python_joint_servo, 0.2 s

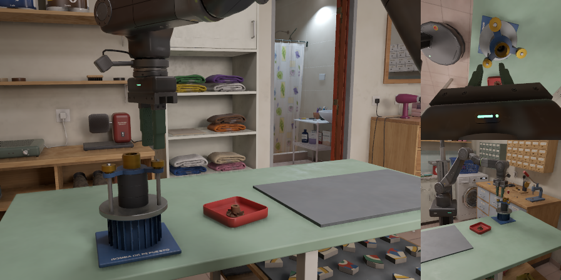R joints -52 47 44 0 89 105, 502 468 212, 0 0 -100, 79 61 0, 36. Torso joints 430. Camera -165 350 318, 99 1 -16, 1 -100 -1
arm.servo_j([-0.914, 0.815, 0.770, 0.002, 1.555, 1.828])
arm.gripper.move(0.036)
torso.move(0.430)

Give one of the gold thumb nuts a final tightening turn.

arm.servo_j([-0.914, 0.869, 0.672, 0.001, 1.600, 1.680])
